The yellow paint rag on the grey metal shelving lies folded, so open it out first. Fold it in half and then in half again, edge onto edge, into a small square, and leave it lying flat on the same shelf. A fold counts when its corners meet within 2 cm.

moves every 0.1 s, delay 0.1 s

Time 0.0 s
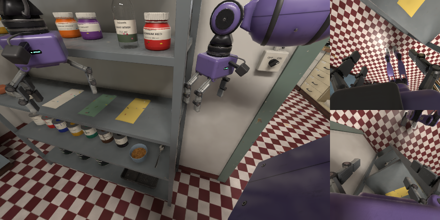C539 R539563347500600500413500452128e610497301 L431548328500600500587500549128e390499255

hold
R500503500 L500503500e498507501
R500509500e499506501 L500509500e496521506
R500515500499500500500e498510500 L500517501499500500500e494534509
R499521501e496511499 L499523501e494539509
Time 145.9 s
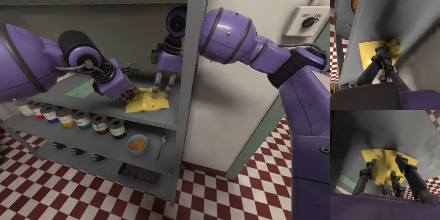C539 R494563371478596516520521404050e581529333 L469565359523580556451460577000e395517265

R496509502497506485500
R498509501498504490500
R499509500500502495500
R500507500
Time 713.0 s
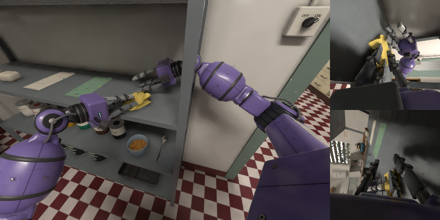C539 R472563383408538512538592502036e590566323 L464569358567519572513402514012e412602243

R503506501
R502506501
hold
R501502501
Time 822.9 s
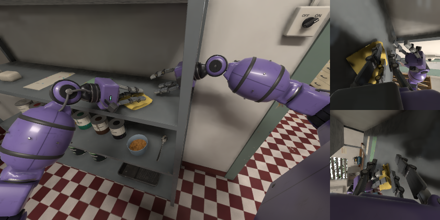C539 R493560380415541532540591492048e613549310 L472566367569538562529407524014e410586259

L489483495499499500500
L487485495499498499500
L487487495500498499500
L487489495500498499500e495498497
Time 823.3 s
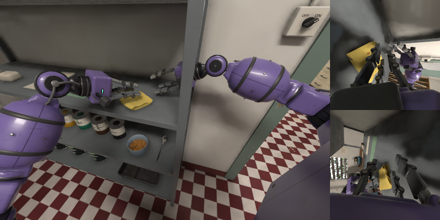C539 R493560380415541532540591492048e613549310 L467559365568538563528407525014e407583258

L492494497e498499498
hold
L500500500
hold
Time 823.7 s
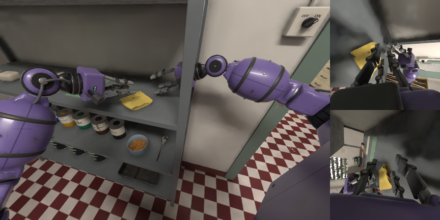C539 R493561380415541532540591492048e613550310 L464557364567537564527407526014e406583258

hold
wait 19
L511504499499501500500
L521509498499503500500
L524511499499504500500
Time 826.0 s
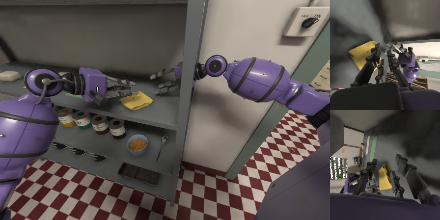C539 R493561380415541532540591492048e613550310 L468558364568538562528407526014e408584259

L522513499499503499500
L518515499500502499500
L513516500500502500500
L507513501
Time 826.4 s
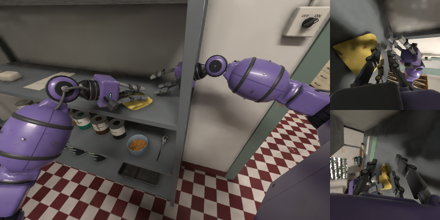C539 R493561380415541532540591492048e613550310 L476565363571538559528408526014e411587259

L503510501
L500508500
L500507500e504507498
L500507500e504506498
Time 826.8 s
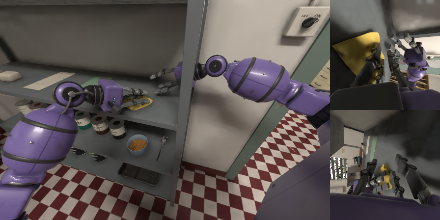C539 R493561380415541532540591492048e613550310 L477568364571538559528407525013e412589258

L500506500
L500504500
hold
hold
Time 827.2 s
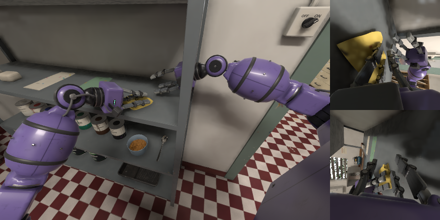C539 R493561380415541532540591492048e613550310 L477570363571538559528407525012e413590258

L500501501
hold
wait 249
L498493500
L495485500500499500500
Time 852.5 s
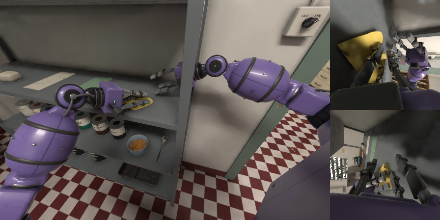C539 R493561380415541532540591492048e613550310 L477569363571538559528408526012e412589258

L490481500501498500500
L485482500501498501500
L482483500500498501500
L481485501500498500500
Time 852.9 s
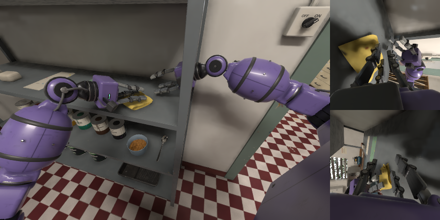C539 R493561380415541532540591492048e613550310 L472562363569538561528407525014e409585259

L481488501501497500500
L482491501
L489494501500499500500
hold
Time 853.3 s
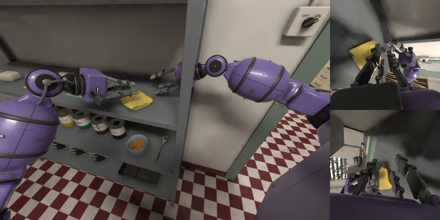C539 R493561380415541532540591492048e613550310 L464557364567538564527407526014e406582258

L500500500
hold
R502499499500500500506 L498499499500499500510
R509493497 L489493496499498501500
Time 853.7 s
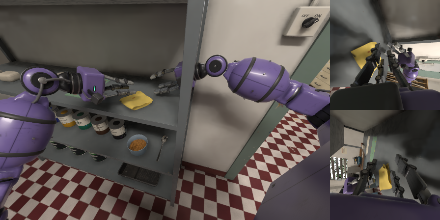C539 R494560380415541532540591492048e613550310 L464556364567538564527407526014e405582258

R518487493500499500513 L480486493499498501522
R524484490500498500500 L473481490499497501500e487489495
R526485490500497500514 L471480489498497502534e486488495
R527486490500497500500 L471480489498497502500
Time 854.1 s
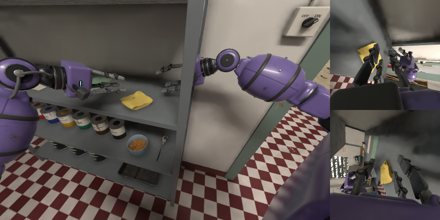C539 R503554376414541530540591493066e618551304 L453549360563541566528409529040e400578256

R528487490500496500505 L470480490498497502520
R529488488500496500500 L470480489498497502500
R530490488500496500506 L470480489498497501516
R530492488500496500500 L471481489498497501500
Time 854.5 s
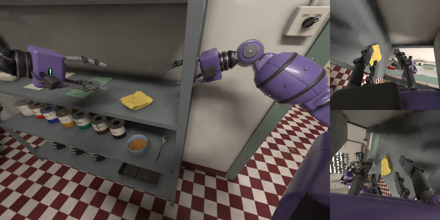C539 R516549371412541526541591495077e622557297 L439540355559544568529410533067e393570252

R530492488500496500503 L471480490498497502513
R526493489500496500500e505506489 L474482491498497502500
R521494492499497500500 L479486492499497501500
R511497496499498500500 L488492496
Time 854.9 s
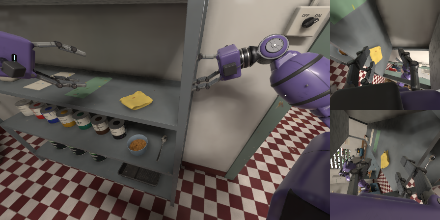C539 R528545366411540522541591497080e624561292 L428532351555547569529412537080e388564249

R503500499
hold
hold
hold
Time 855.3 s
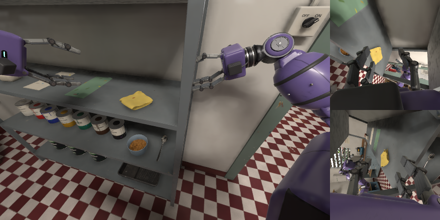C539 R528545366411540521541591497080e624561292 L427532350555547570529412537080e387563249

hold
hold
hold
hold
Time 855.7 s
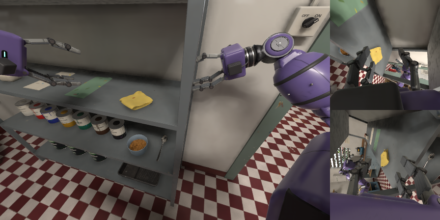C539 R528545366411541521541591497080e624561292 L427532350555547570529412537080e387563249

hold
hold
hold
hold
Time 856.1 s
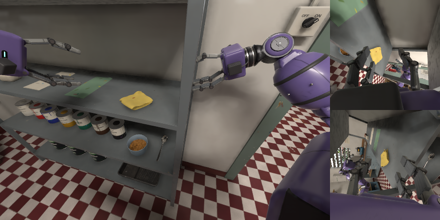C539 R528545366411541521541591497080e624561292 L427532350555547570529412537080e387563249

done
